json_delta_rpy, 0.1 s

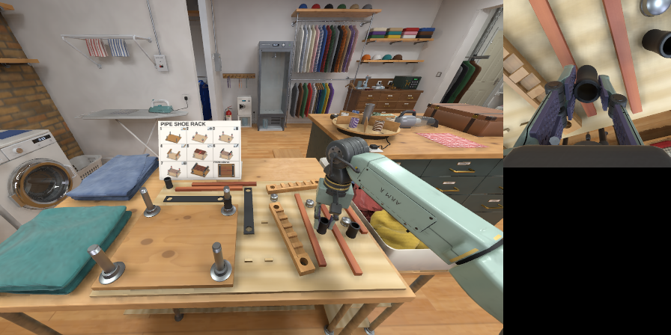R 514 -358 86, 0 -1 -100, -62 -79 1, 28. Base. Camera 241 -28 511, 81 -26 -52, -31 -95 0

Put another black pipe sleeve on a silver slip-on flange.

{"arm": {"position": {"x": -0.9, "y": 24.1, "z": 11.3}, "grip": 0.00}}
